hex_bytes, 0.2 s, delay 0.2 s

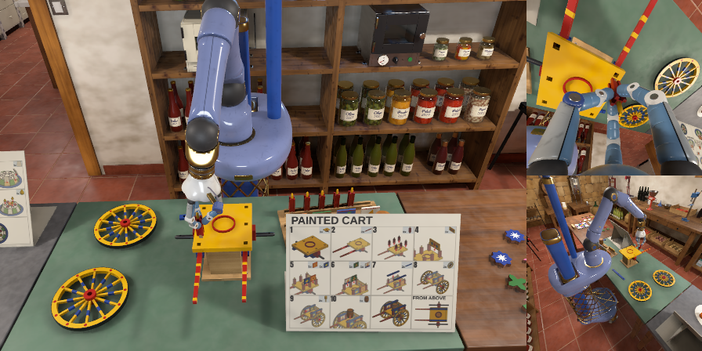R -173 705 760, -13 99 -1, -99 -13 -1, 10, tips 0 -9 144, 14 5 146, -14 5 146. Base. Camera 937, -1 60 80, 100 2 0

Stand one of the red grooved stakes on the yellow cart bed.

80C7FF805800800800FFF800800800800800800800800800800800800
